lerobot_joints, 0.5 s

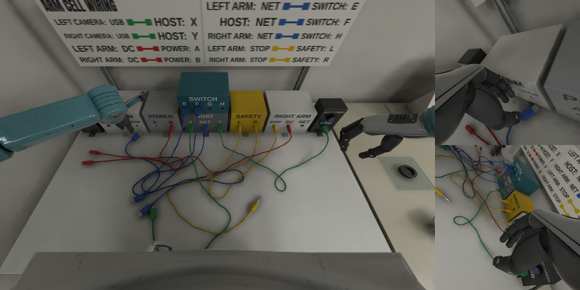R joints 83 95 -86 121 106 -50 -33, 370 -359 173, 0 0 -100, 64 77 0, 28, tips 16 25 124, 24 68 125, 7 69 125. L joints 68 51 -79 102 34 -89 113, 529 328 75, 11 -7 -99, -54 -84 0, 27, tips 15 -26 124, 24 -68 125, 7 -68 125. Torso joints 353. Base. Head 0 55. Camera 125 0 548, 57 0 -82, 0 -100 0
{"right_j1.pos": 83.1, "right_j2.pos": 95.4, "right_j3.pos": -85.6, "right_j4.pos": 121.0, "right_j5.pos": 106.2, "right_j6.pos": -49.8, "right_j7.pos": -32.6, "right_grip.pos": 29, "right_thumb_x.pos": 15.6, "right_thumb_y.pos": 25.5, "right_thumb_z.pos": 124.5, "right_index_x.pos": 24.2, "right_index_y.pos": 67.9, "right_index_z.pos": 125.3, "right_middle_x.pos": 6.6, "right_middle_y.pos": 68.6, "right_middle_z.pos": 125.4, "left_j1.pos": 67.8, "left_j2.pos": 51.0, "left_j3.pos": -79.0, "left_j4.pos": 101.9, "left_j5.pos": 34.1, "left_j6.pos": -89.3, "left_j7.pos": 112.7, "left_grip.pos": 29, "left_thumb_x.pos": 14.9, "left_thumb_y.pos": -25.6, "left_thumb_z.pos": 124.1, "left_index_x.pos": 23.6, "left_index_y.pos": -68.0, "left_index_z.pos": 125.2, "left_middle_x.pos": 6.6, "left_middle_y.pos": -68.0, "left_middle_z.pos": 125.0, "t1.pos": 352.8, "forward.pos": 0.0, "left.pos": 0.0, "turn_left.pos": 0.0, "pan.pos": 0.1, "tilt.pos": 55.3}

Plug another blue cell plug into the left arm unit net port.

{"right_j1.pos": 83.3, "right_j2.pos": 95.5, "right_j3.pos": -85.4, "right_j4.pos": 121.1, "right_j5.pos": 106.3, "right_j6.pos": -50.1, "right_j7.pos": -32.5, "right_grip.pos": 29, "right_thumb_x.pos": 15.7, "right_thumb_y.pos": 26.0, "right_thumb_z.pos": 124.1, "right_index_x.pos": 24.2, "right_index_y.pos": 68.1, "right_index_z.pos": 125.3, "right_middle_x.pos": 6.6, "right_middle_y.pos": 68.6, "right_middle_z.pos": 125.3, "left_j1.pos": 64.2, "left_j2.pos": 48.1, "left_j3.pos": -82.7, "left_j4.pos": 95.9, "left_j5.pos": 29.9, "left_j6.pos": -83.8, "left_j7.pos": 116.2, "left_grip.pos": 28, "left_thumb_x.pos": 15.1, "left_thumb_y.pos": -25.3, "left_thumb_z.pos": 124.2, "left_index_x.pos": 23.6, "left_index_y.pos": -67.0, "left_index_z.pos": 125.2, "left_middle_x.pos": 6.6, "left_middle_y.pos": -68.1, "left_middle_z.pos": 125.0, "t1.pos": 351.4, "forward.pos": 0.1, "left.pos": 0.0, "turn_left.pos": 0.0, "pan.pos": 0.1, "tilt.pos": 55.3}
